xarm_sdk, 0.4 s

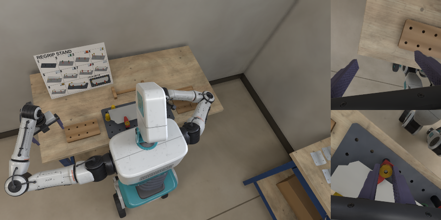R 313 -195 70, 2 -1 -100, -46 89 -1, 27. L 354 422 169, 1 0 -100, 35 -94 0, 128. Base. Camera -234 197 1328, 39 -32 -87, -40 -90 15
right.set_servo_cartesian([313.2, -195.1, 70.3, -179.3, 0.6, -152.8])
right.set_gripper_position(181)
left.set_servo_cartesian([353.7, 422.0, 169.0, 179.7, -0.2, 20.7])
left.set_gripper_position(849)
base.move(0.0, 0.0, 0.0)

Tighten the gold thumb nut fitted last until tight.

right.set_servo_cartesian([312.7, -195.1, 70.8, -179.6, 0.5, -152.7])
right.set_gripper_position(301)
left.set_servo_cartesian([353.7, 422.0, 168.9, 179.7, -0.3, 20.7])
